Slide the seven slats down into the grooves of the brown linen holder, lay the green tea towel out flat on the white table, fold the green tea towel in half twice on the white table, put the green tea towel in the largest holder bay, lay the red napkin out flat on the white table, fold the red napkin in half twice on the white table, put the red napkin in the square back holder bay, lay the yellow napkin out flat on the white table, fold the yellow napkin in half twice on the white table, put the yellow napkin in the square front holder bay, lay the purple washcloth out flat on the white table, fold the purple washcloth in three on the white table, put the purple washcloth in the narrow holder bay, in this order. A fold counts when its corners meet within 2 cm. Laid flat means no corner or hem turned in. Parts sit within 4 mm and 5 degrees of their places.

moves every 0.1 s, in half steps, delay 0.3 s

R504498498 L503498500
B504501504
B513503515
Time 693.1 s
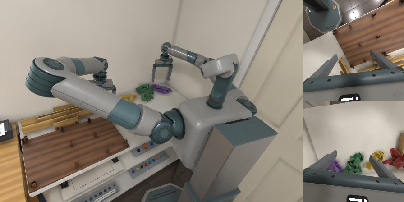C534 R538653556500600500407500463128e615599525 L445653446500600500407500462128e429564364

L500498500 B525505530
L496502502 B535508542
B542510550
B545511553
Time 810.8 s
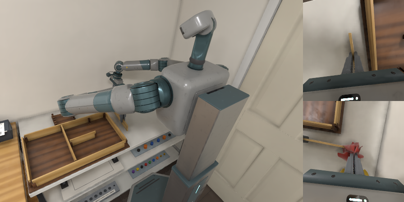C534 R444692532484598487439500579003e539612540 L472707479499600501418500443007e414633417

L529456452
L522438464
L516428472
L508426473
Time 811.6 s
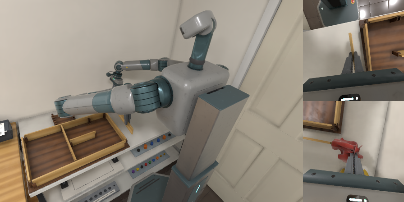C534 R444692532484598487439500579003e539612540 L482694463500600500418500443007e412631414

L427490434
L419498431499498502500
L417498427497496500500
L416498428499494502500
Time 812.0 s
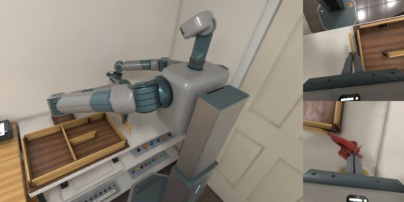C534 R444691533484598487439500579003e539612540 L476686455500600500418500442007e407624407

L415498430
L420500434
L426502439
L444506452499498502500
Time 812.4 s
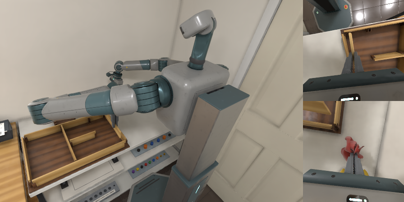C534 R443692532484598487439500579003e539612540 L464686445500600499419499441007e403617384

L461512468
L481518483
L492522494
L500522497
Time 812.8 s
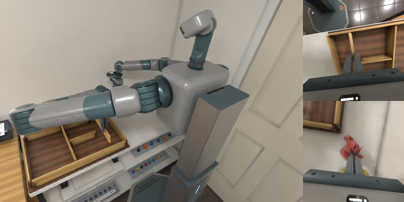C534 R444691532484598487439500579003e539612540 L449687433500600499420499440007e403610363

L503522500
L503518500
L503512500
hold
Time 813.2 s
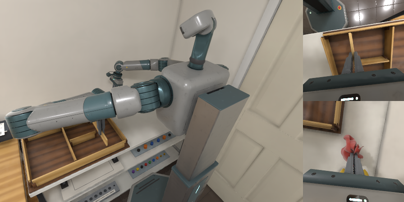C534 R444692532484598487439500579003e539612540 L446691431499600498420498440007e404610360

hold
hold
hold
hold
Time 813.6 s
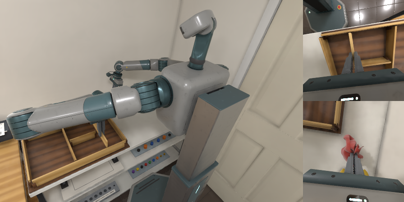C534 R444692532484598487439500579003e539612540 L447694430499600498420498440007e404611360

hold
hold
hold
L503498500503500500500
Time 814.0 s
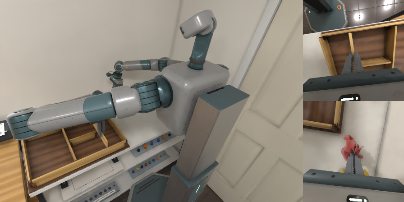C534 R444692532484598487439500579003e539612540 L447694430499600498420498440007e404611360

hold
hold
hold
hold
hold
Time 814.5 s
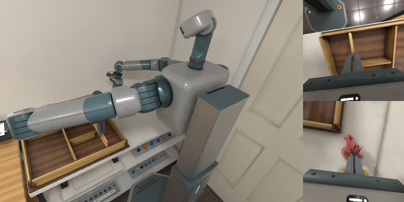C534 R444692532484598487439500579003e539612540 L446694430500600499420499440007e404611359

L503500500
hold
L503504500
L503506502
L502508501
L503508500
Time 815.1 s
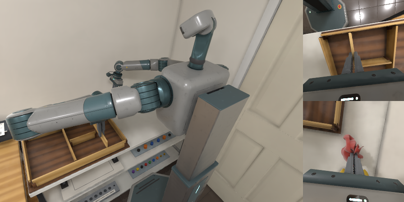C534 R444692532484598487439500579003e539612540 L447694430500600499420499440007e404611359

L503508500
L503508500
L503508500
L503508500
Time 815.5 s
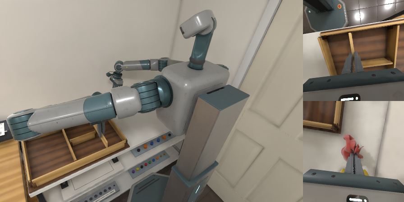C534 R443692532484598487439500579003e539612540 L447696431500600499420499440007e404612359

hold
hold
hold
hold
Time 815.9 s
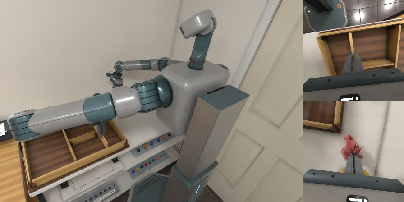C534 R444692532484598487439500579003e539612540 L446698431499600500420499440007e404612359

L503508500498498499500
L503516500
L503524500
L501524498e499508512
L501524498e499506512
L501522498
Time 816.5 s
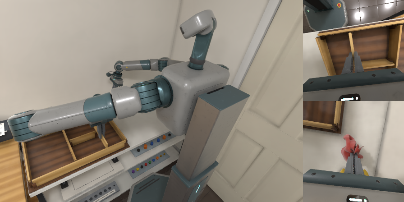C534 R444692532484598487439500579003e539612540 L447698431499600500420499440007e405613359

L501518498
L504516498
L502518497
L502522497
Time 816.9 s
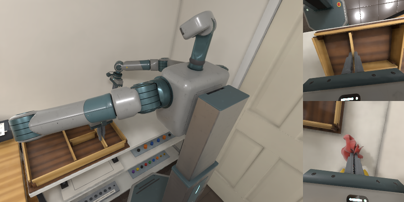C534 R444692532484598487439500579003e539612540 L446703431499600500421500439007e405614360

L502522497498500499500
hold
hold
hold
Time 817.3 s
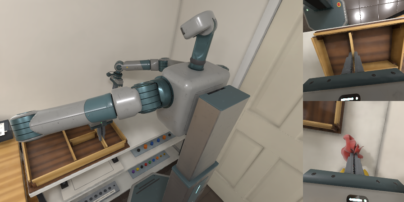C534 R444691532484598487439500579003e539612540 L446704431499600500420499439008e405614360

hold
L502510497
L502506497
L502500497
L502494497
L502488497
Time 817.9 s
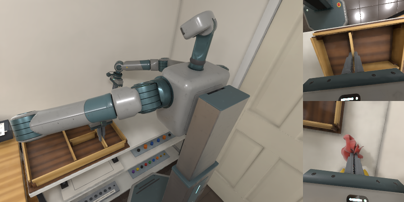C534 R444692532484598487439500579003e539612540 L446704431500600499421499439007e405615360

L503482500496500499500
L503480500497500498500
L504482501495500496500
L504484498495500496500
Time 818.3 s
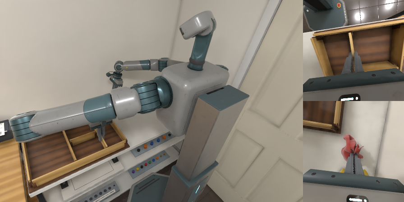C534 R443692532484598487439500579003e539612540 L446704430500600499421499439007e405615360

L503484500495500496500
L503484500495500496500
L503484500495500496500
L504486498495500496500
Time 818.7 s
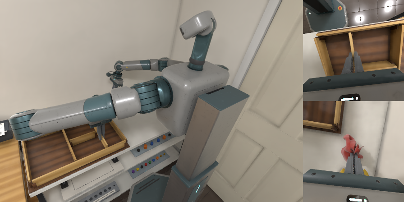C534 R444691532484598487439500579003e539612540 L446701430502600496421499439007e404614361

L504486498495500496500
L504484498495500496500
L504484498495500496500
L504486498494500498500
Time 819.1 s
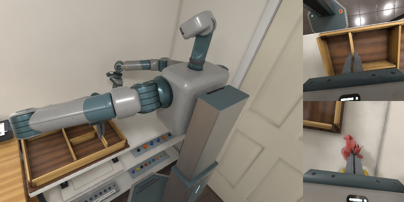C534 R444692532484598487439500579003e539612540 L447699430505600493421500439007e404613362

L504488498494500498500
hold
L503494500
hold
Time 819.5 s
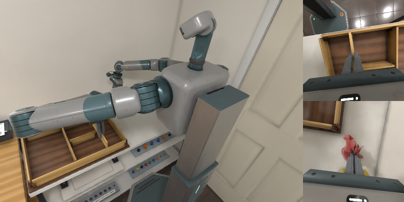C534 R444692532484598487439500579003e539612540 L447697430507599490421499439007e403612363

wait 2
L503500500
L503502500
L503506500
L503508500
L503510500
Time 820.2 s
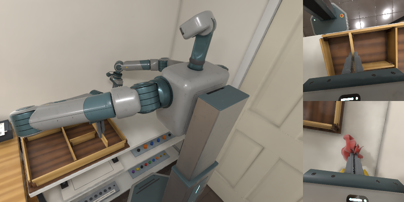C534 R444692532484598487439500579003e539612540 L447696430508599488421499439007e403612364

L503510500
L503508500
L503504500
hold
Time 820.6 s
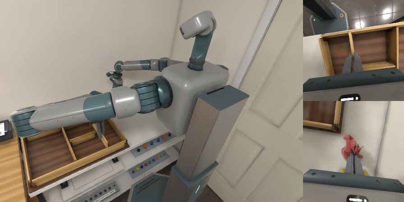C534 R444692532484598487439500579003e539612540 L447698430508599488421499439007e403613364

hold
L503498500
hold
hold
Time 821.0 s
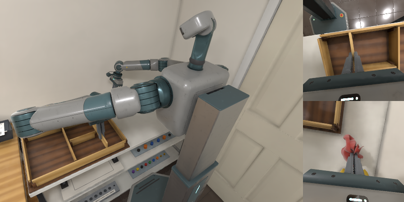C534 R444692532484598487439500579003e539612540 L447699430508599488421499439007e403613364

L503506500
L503512500
L503518500
L503520500
L503520500
L503520500
L502518501
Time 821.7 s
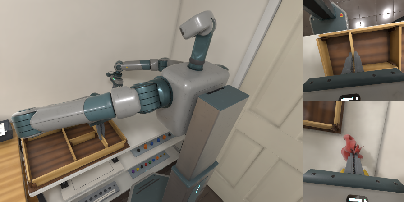C534 R444692532484598487439500579003e539612540 L447701430508599488421499439007e404614364

L502516501
L502512501
L503510500
L503508500
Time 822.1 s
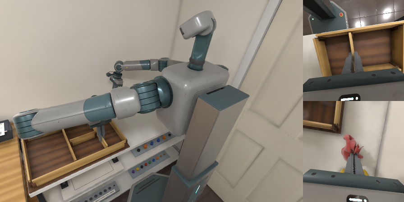C534 R443692532484598487439500579003e539612540 L447705430508599488421499439007e404616365

L504506498
L504506498
hold
hold
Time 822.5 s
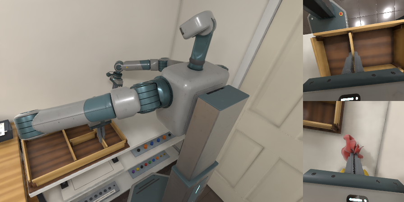C534 R443692532484598487439500579003e539612540 L447707430507599489420499439007e404617365

R500506497 L504504498500500500509
R497516498 L506504499500500500515
R494526495 L506500499500500500509
R492532494 L506494499
R490536493 L506482499
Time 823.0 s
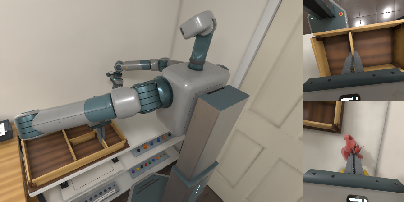C534 R443692532484598487439500579003e539612540 L447707430507599489420499439008e404617365

R489538492 L504472501500500500505
R488538493 L503456500
R488538493 L502442501500500500503
R489538492 L502430504e490464500
